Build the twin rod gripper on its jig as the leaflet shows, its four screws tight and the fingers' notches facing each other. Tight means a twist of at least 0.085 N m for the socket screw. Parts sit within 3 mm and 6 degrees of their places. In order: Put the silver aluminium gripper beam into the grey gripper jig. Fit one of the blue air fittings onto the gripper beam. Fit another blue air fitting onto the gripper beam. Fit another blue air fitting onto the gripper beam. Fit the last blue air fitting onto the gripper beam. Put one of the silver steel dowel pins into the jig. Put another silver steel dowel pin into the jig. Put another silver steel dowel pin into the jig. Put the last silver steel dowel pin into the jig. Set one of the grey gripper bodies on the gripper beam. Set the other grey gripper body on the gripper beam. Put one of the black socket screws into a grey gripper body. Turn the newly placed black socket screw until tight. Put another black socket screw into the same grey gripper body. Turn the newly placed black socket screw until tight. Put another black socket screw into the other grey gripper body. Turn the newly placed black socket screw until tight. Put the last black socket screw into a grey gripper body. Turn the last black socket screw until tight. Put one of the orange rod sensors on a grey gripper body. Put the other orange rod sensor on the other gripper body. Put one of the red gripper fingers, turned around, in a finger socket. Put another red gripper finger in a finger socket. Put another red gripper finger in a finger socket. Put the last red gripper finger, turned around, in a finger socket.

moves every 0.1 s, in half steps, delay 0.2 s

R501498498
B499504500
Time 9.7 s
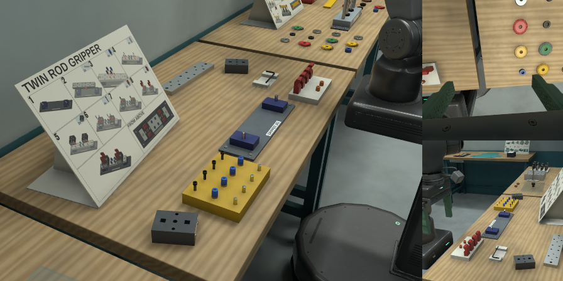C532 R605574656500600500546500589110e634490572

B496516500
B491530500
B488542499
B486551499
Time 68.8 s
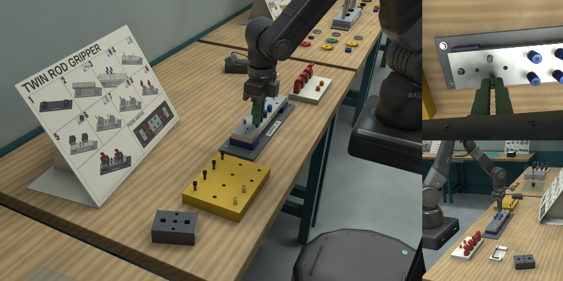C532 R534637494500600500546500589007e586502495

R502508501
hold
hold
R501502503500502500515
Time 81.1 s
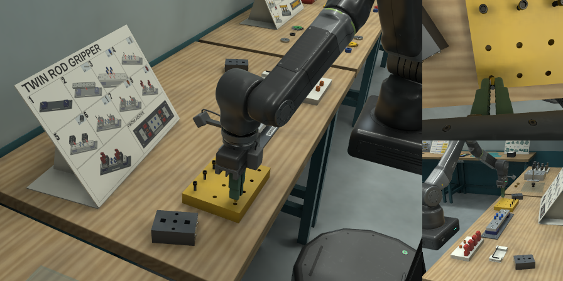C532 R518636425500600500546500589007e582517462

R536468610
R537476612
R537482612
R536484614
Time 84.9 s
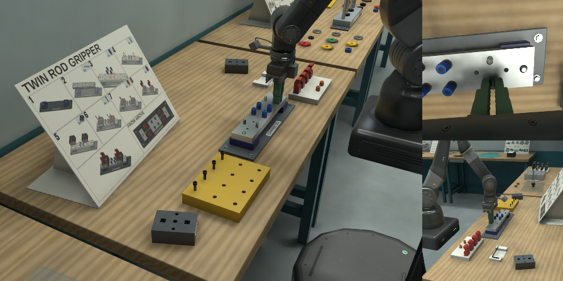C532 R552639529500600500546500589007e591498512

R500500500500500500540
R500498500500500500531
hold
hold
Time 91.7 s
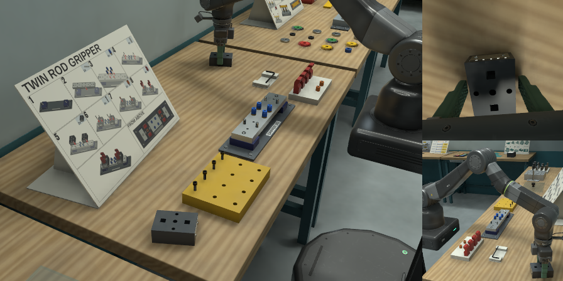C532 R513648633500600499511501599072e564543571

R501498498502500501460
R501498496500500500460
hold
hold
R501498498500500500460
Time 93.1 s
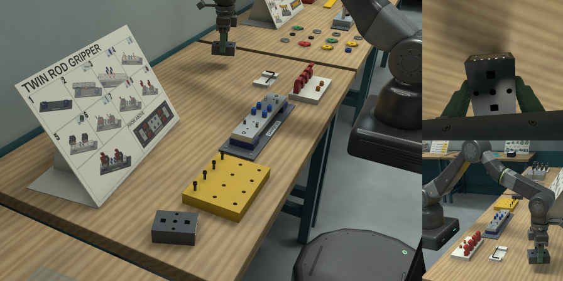C532 R517632622499600500514500599058e570527562

R535472400501510498500
R535474400500510500500
R537478399498510499500
R538480397498510499500
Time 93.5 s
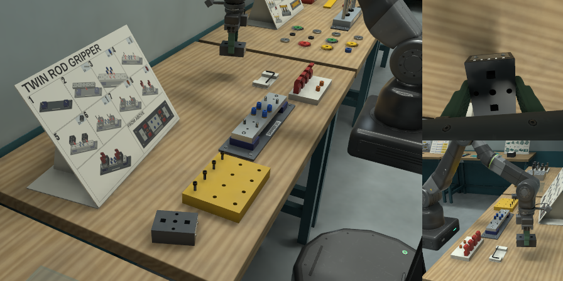C532 R524626600500600501522499597058e578513548

R537484399500510500500
R537484399500510500500
R537486399498510499500
R537490399498510499500
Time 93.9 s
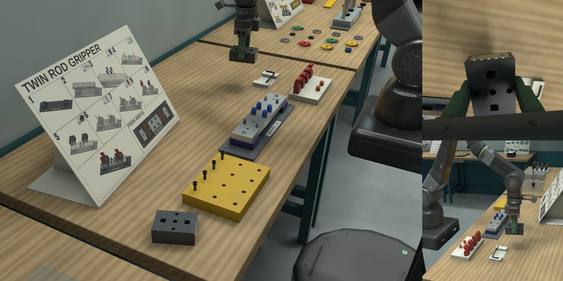C532 R532623577500600501530500595058e587503534

R535494398500510500500
R535496398500512500500
R537500399498512499500
R537504401498510499500
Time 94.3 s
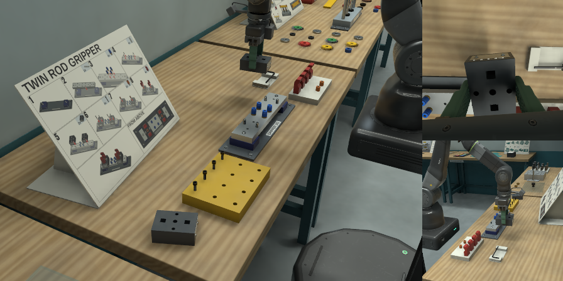C532 R539622557500600501537499593058e593498525

R535514406498508499500
R531524418498508499500
R520532448499506502500
R510532476
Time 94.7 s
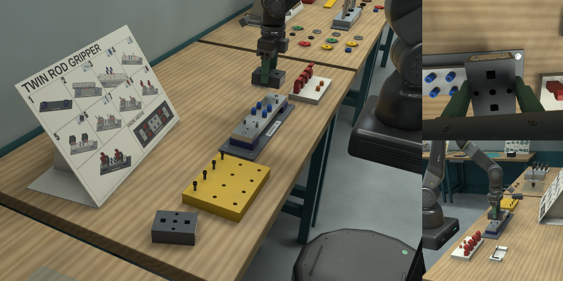C532 R547626534500600500545500590058e600494514

R503518492
R500504500
hold
hold
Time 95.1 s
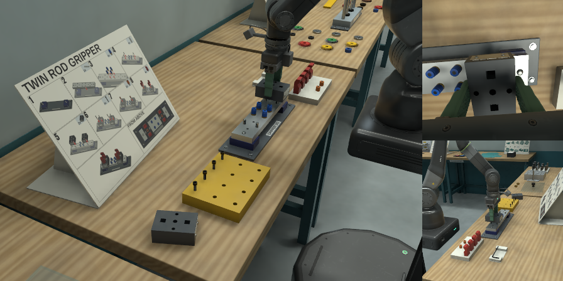C532 R548631531500600500545500589058e597496513

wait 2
R502496501
R503496503
hold
R502496501
hold
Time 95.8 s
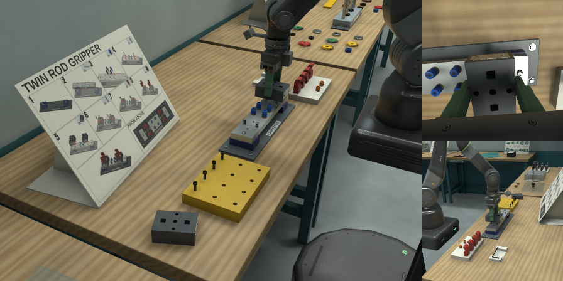C532 R548631531500600500545500589058e597496513

hold
R502502501
R502506501500502500500
R502506501
R503504499
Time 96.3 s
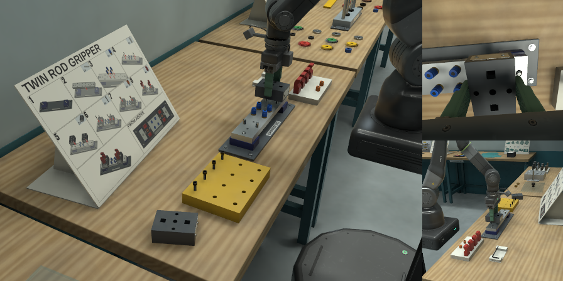C532 R548632531500600500545500589058e596496513

R503502499
R502502501
R502504501
R502506501
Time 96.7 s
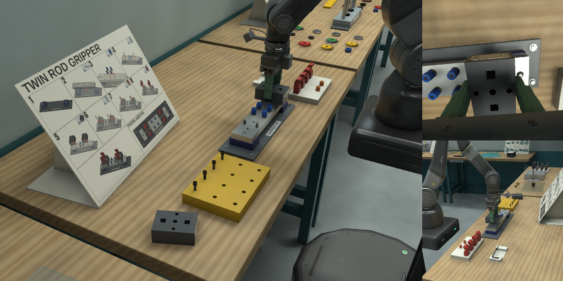C532 R548634531500600500546500589058e594497513

R502508501
R502510501
R503506499
hold
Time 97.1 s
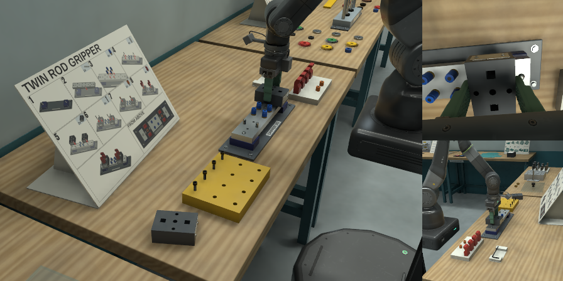C532 R548636531500600500546500589058e592498513

hold
R502498501
hold
R502500501500500500514
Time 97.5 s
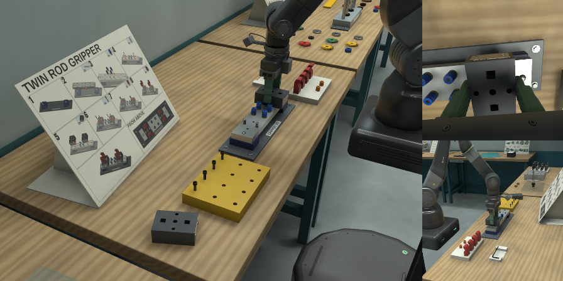C532 R548637531500600500546500589058e591498513

hold
hold
hold
R502498501
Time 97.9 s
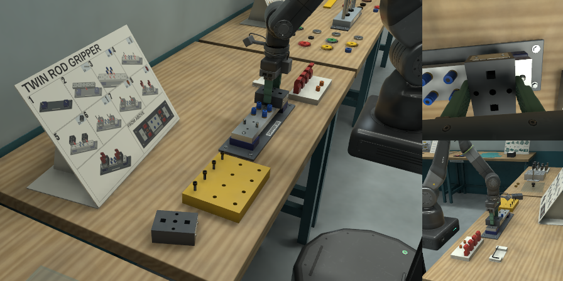C532 R548637531500600500546500589068e591498513

R502480501
R501460498
R495448483500498500500
R485448463500496500500
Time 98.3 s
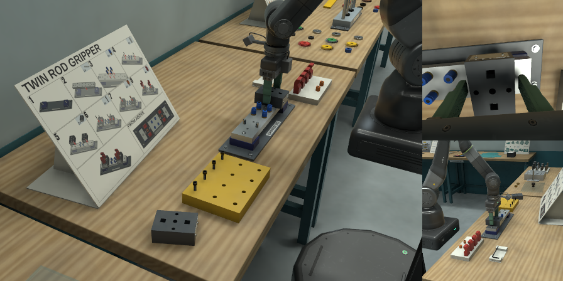C532 R548634531500600500546500589072e595496513

R469458432500494500500
R453470403500490500500
R448484389498490499500
R446492386498490499500
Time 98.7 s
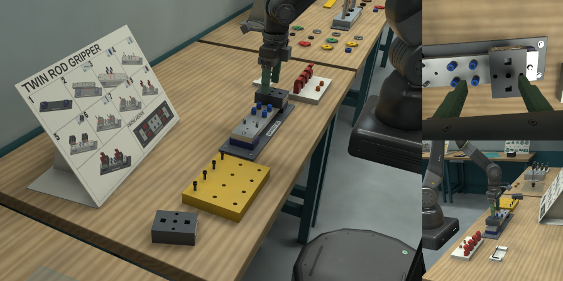C532 R542624520500600500543500590072e601494507

R446496386500490500500
R446500386500488500500
R446502386498488499500
R448504389497490501500
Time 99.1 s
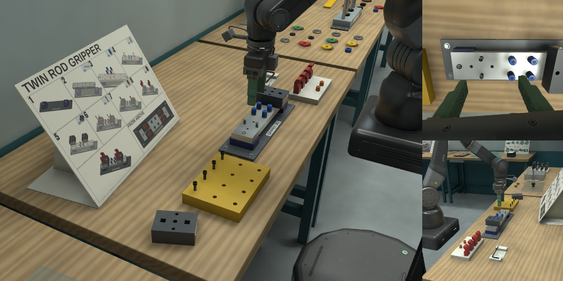C532 R532622498500600501536499593072e596497500

R448506389497490501500
R446506386497490501500
R446508386498490499500
R448510389500488500500
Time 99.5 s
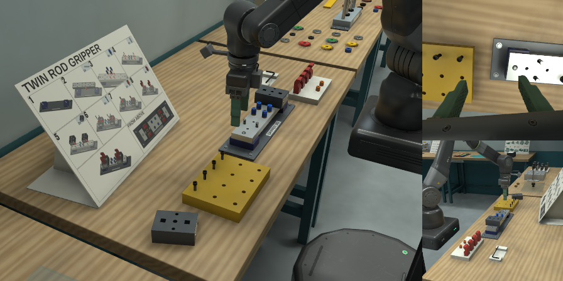C532 R519623473500600500528500596072e587503488

R448510389499488502500
R448510389497490501500
R448512389497490501500
R448512389499490502500
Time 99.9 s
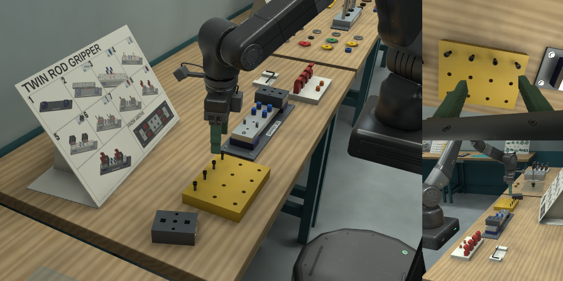C532 R505625444500600501519499598072e576517470

R450512394500490500500
R453510403498490499500
R466508427497492501500
R478506452
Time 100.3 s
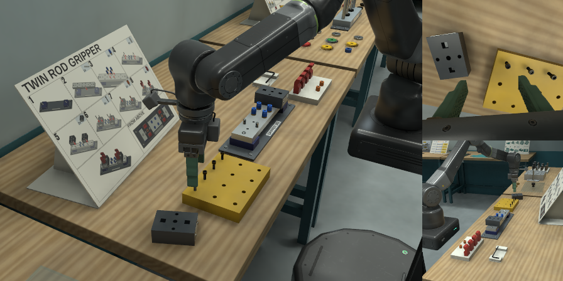C532 R494628420501600501511499599072e568533457

R491502478
R498500495
hold
hold
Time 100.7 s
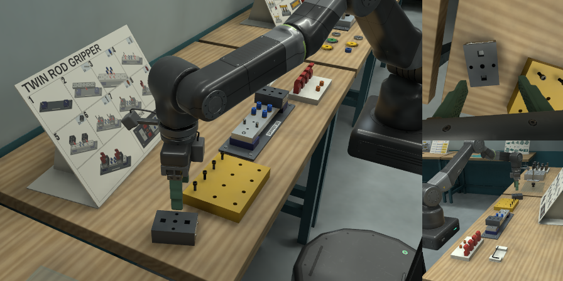C532 R489629411500600500509500600072e566539453

R498512495500498500500
R492530487
R489550482500500500500
R491556482
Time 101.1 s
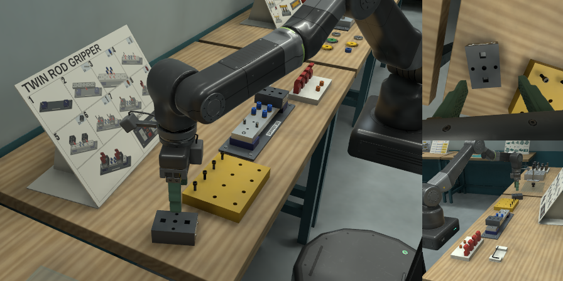C532 R488633409500600500508500600072e564543452

R495552490
R501544498
R501534503
R502524501
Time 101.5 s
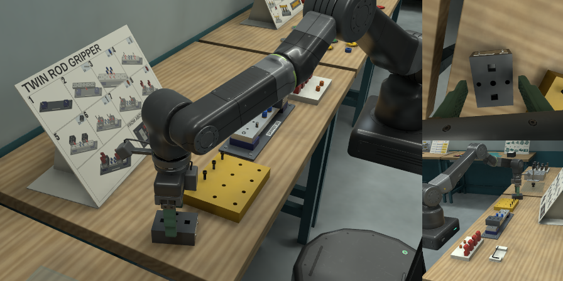C532 R486644407500600500508500600072e562551449

R502512501
hold
hold
hold
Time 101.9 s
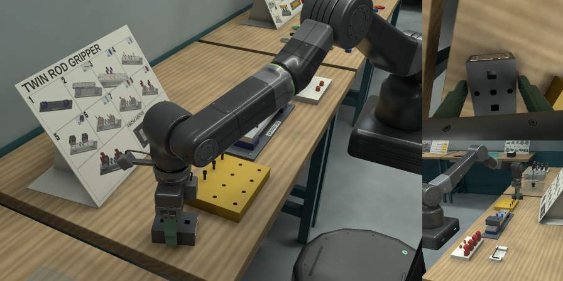C532 R486648407500600500508500600072e561552448

hold
hold
R503496503
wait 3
R502498501500500500460
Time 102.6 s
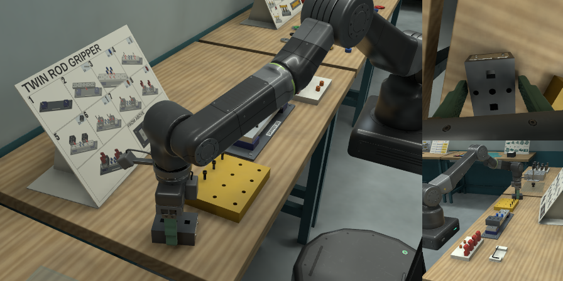C532 R486648407500600500508500600072e561552448

R502498501500500500460
R502498501500500500460
hold
R504498501500500500460
R504498501500500500490
R502488501500500500490
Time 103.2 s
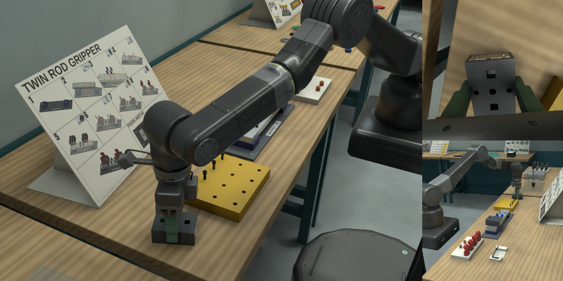C532 R486648407500600500508500600058e561552448

R502468501500500500490
R504446508
R511432518499502502500
R520434539499506502500
R534442567500508500500
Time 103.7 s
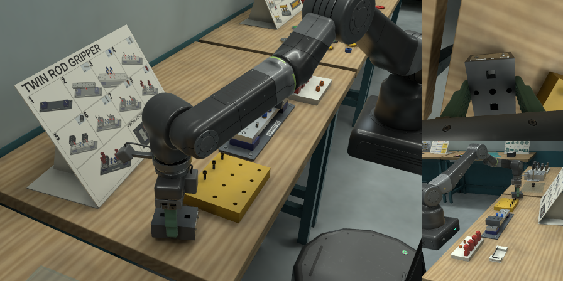C532 R487641408500600500509500600058e563546450

R543452589500510500500
R547460597500512500500
R549466597501512498500
R551472598501512498500
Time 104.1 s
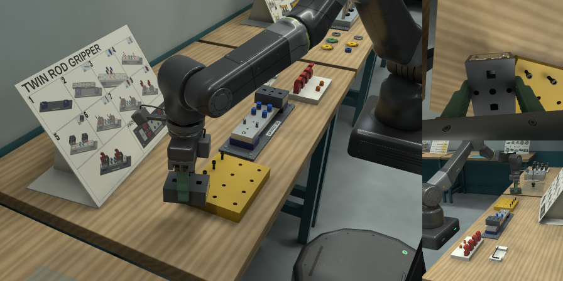C532 R494630423499600499515501599058e570527462

R550476600500512500500
R550478600500512500500
R550482600503512499500
R550484600503512499500
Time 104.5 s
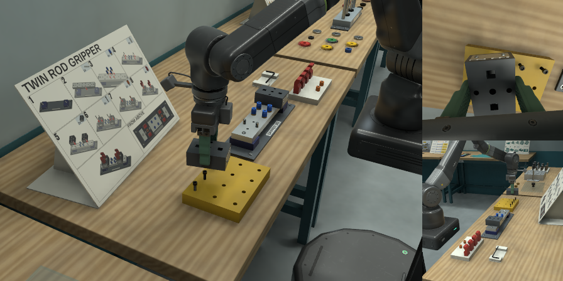C532 R504625442499600499523501597058e577516472

R550488600500512500500
R549490602500512500500
R549494602500514500500
R550500600500514500500
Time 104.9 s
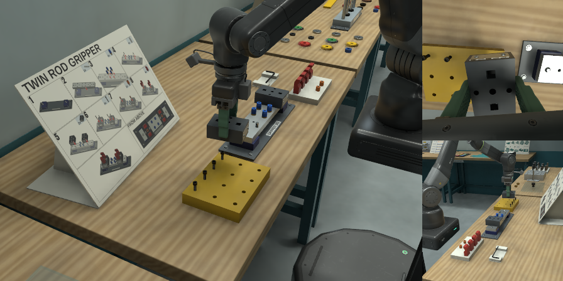C532 R516622467500600499534501594058e587504487

R549508597501512498500
R544518592503510499500
R535528571502508501500
R520534539
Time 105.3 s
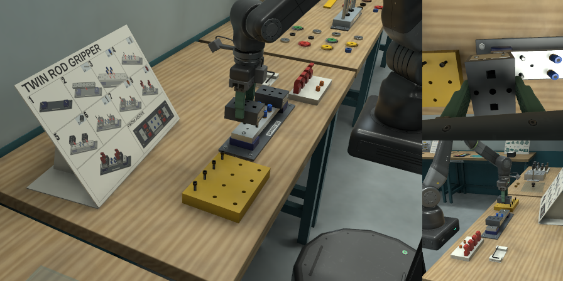C532 R527624489500600499543501590058e592499496

R508528513500502500500
R503512503
hold
R502494501500500500500
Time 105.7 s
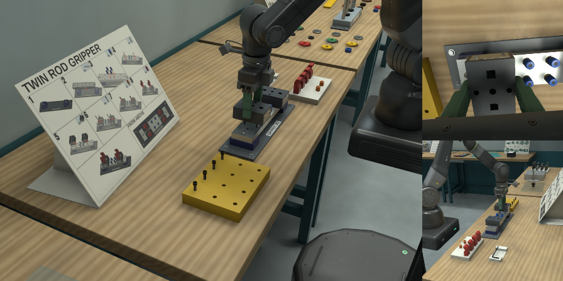C532 R530631496500600500546500589058e589500497

hold
R502498501
R502502501
R501504503
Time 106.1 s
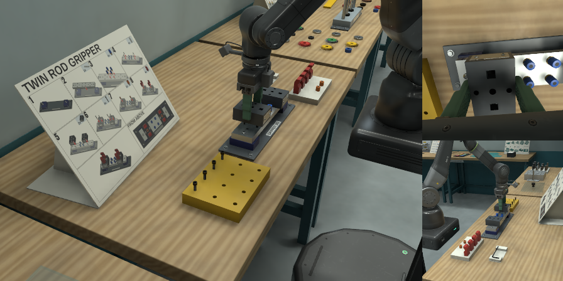C532 R530631496500600500546500589058e589500497

R501504503
R502504501
R502502501
R504502501
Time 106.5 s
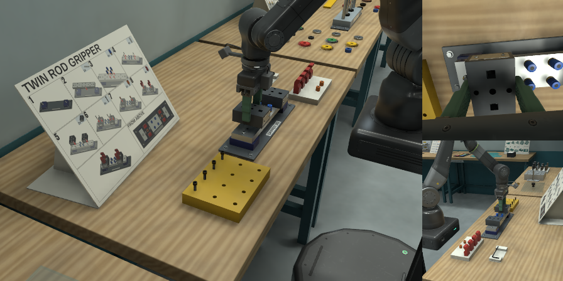C532 R530633497500600500546500589058e587501497

R504504501
R502506501
R502510501
R502508501
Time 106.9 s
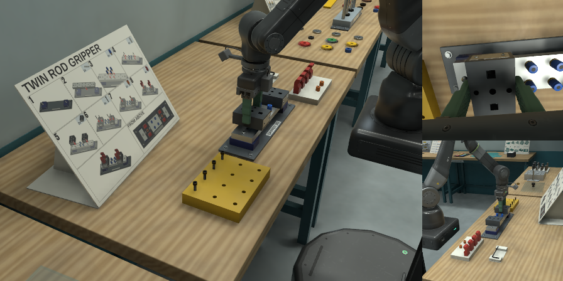C532 R530634497500600500546500589058e586502496

hold
hold
R504500501500500500514
hold
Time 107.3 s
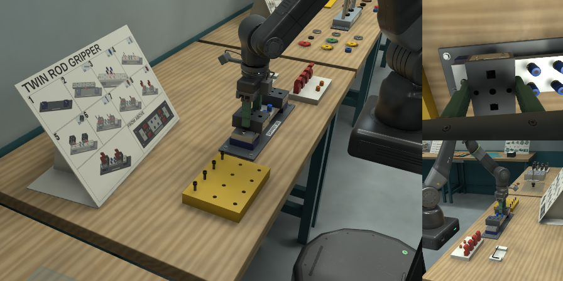C532 R530636496500600500546500589058e585503496

hold
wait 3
R501496503
R501478503
R500462500500498500500
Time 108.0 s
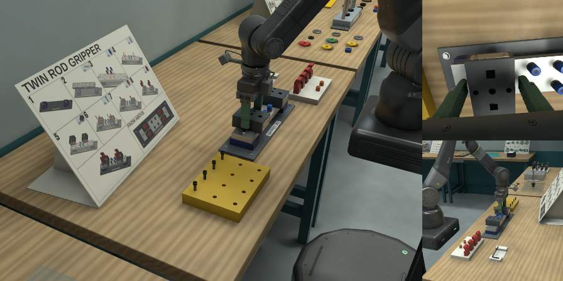C532 R530636496500600500546500589072e585503496

R496458492500486500500
R491466482500468500500
R483478464500438500500
R473488448499412502500
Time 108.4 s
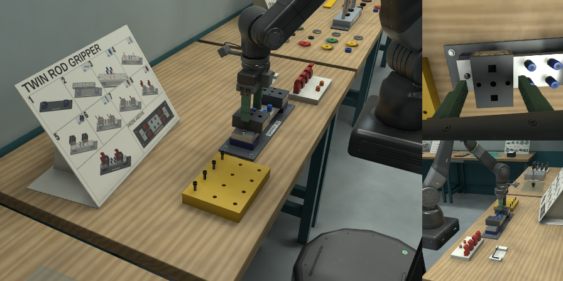C532 R529629495500600500538500592072e590500497

R467500442500398500500
R466506439500392500500
R467510438500392500500
R466512439500392500500
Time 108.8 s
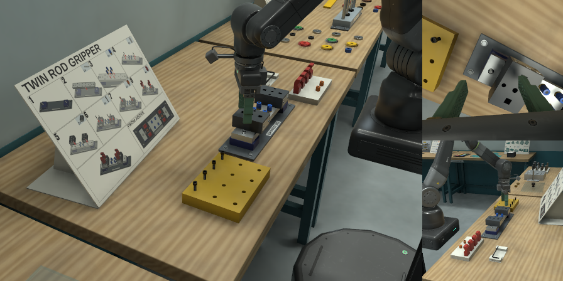C532 R523628484500600500471500596072e586503491

R466518439500392500500
R467522442497394501500
R473526450497410501500
R482532462499430502500
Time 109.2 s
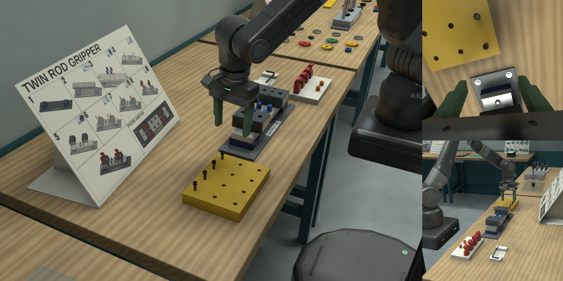C532 R515631470500600500410500543072e579509483

R490534480500460500500
R498532495
R500518500
R504506501
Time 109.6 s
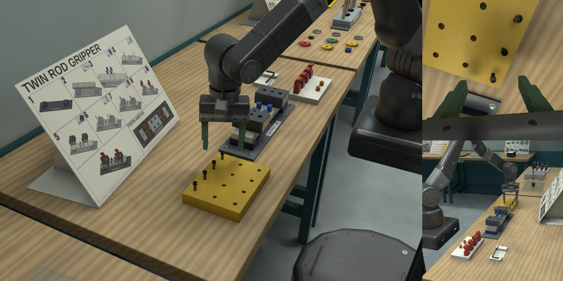C532 R511639463501600500400501501072e574515478

hold
R502498501499500502500
hold
hold
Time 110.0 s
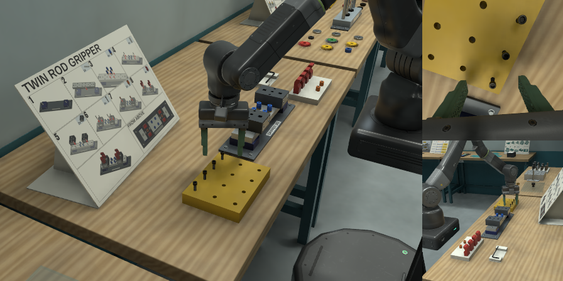C532 R511640463500600500400500501072e574515478

R502498501500500500460
R502498501500500500460
R502498501500500500460
R502498501500500500460
R502498501500500500460
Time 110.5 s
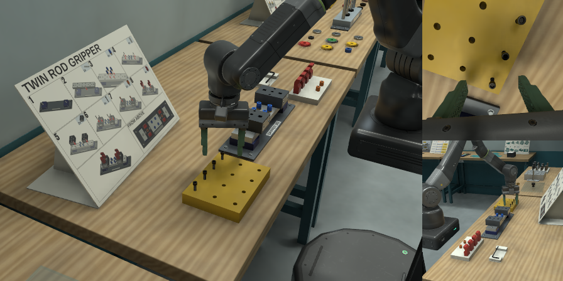C532 R511640463500600500400500501066e574515478

R502498501500500500468
hold
hold
hold
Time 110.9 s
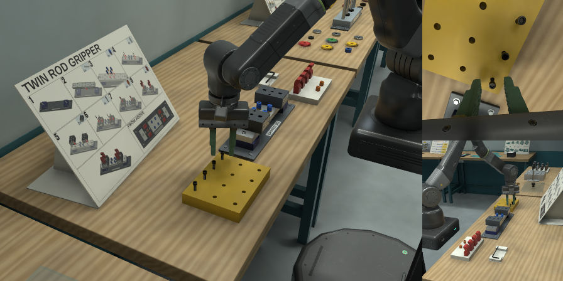C532 R511640463500600500400500501032e574515478

hold
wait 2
R503496503
R503480503
R503460503500498500500
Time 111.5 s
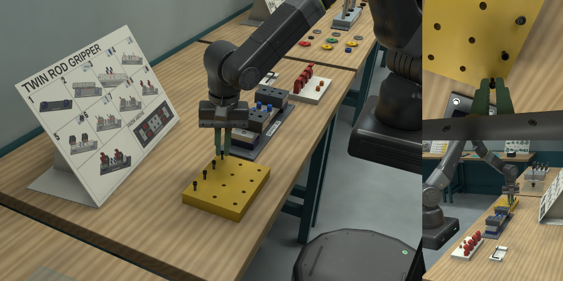C532 R511640463500600500400500501009e574515478

R507448509500486500500
R512442519500468500500
R524442540500438500500
R533446556500410500500
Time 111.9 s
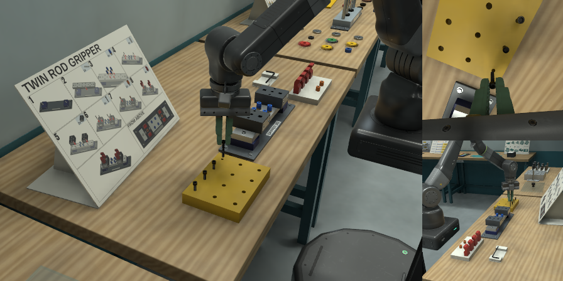C532 R512630465500600500401500489009e579509482

R539452564500398500500
R539458564500394500500
R539464564500392500500
R537470564500396500500
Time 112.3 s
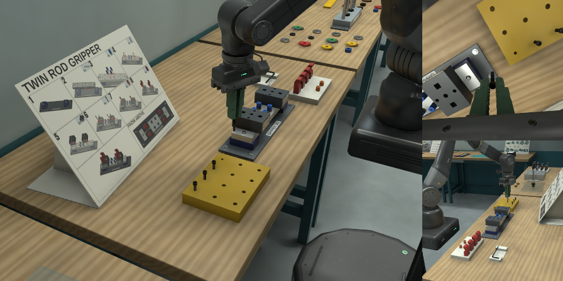C532 R520619478500600499435499424009e590501491

R533480556502408501500
R529490546502426501500
R518504527500454500500
R508516513500478500500
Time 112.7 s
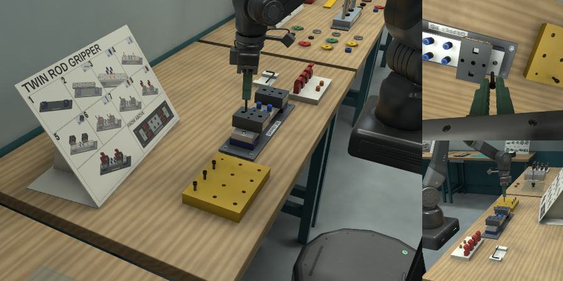C532 R527615490500600500499500400009e598496498

hold
hold
R502500501500500500500
hold
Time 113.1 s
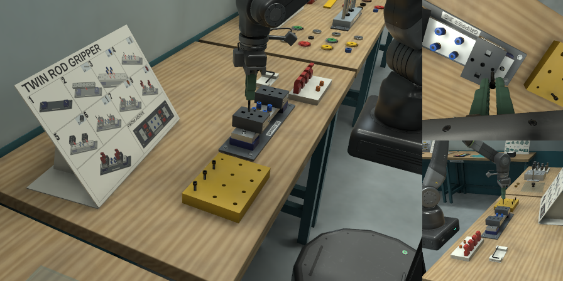C532 R528617492500600500508500400009e597497498

hold
R502506501
R502514501
R501516503
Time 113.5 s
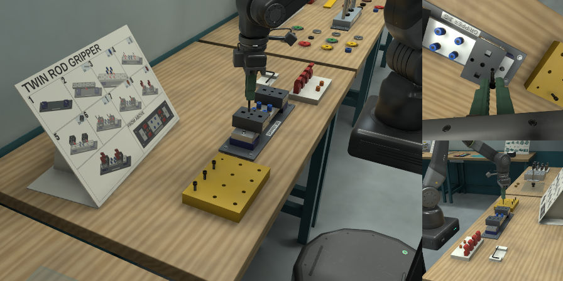C532 R528618492500600500509500400009e596497498

R501512503
R502508501
R502506501
R502506501
